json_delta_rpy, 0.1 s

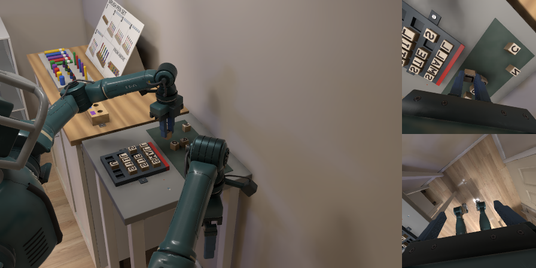R 478 -64 169, 0 0 -100, 0 -100 0, 110. L 439 469 70, 1 1 -100, 73 69 1, 23. Base. Camera 359 -667 837, 14 82 -56, 99 -14 3

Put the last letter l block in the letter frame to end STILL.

{"left": {"position": {"x": -11.8, "y": -3.2, "z": 0.1}, "rotation": {"roll": 0.2, "pitch": 0.0, "yaw": 11.7}, "grip": 0.13}}
